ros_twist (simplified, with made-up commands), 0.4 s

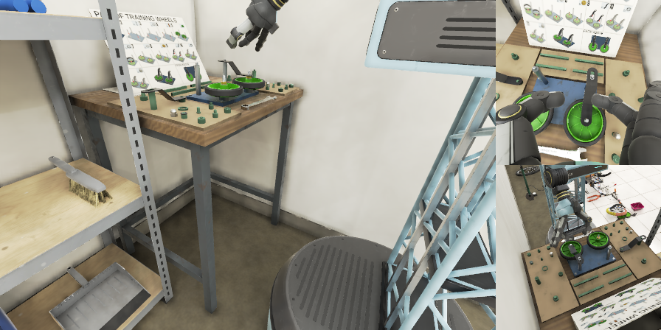R 634 -222 973, 71 2 -70, 5 -100 2, 44, tips 0 -35 158, 30 122 159, 0 32 160, -30 124 157. Base. Camera 149 586 1012, 40 -78 -49, -88 -48 3

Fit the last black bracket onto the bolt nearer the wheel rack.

twist: {linear: {x: 0.027, y: 0.115, z: 0.021}, angular: {x: -0.01, y: 0.01, z: 0.59}}
gripper: {position: 0.044}
thumb: {thumb_x: 0.000, thumb_y: 0.000, thumb_z: 0.000}
index: {index_x: 0.000, index_y: 0.000, index_z: 0.000}
middle: {middle_x: 0.000, middle_y: 0.000, middle_z: 0.000}
ring: {ring_x: 0.000, ring_y: 0.000, ring_z: 0.000}
cmd_vel: {linear: {x: 0.000, y: 0.000}, angular: {z: 0.000}}
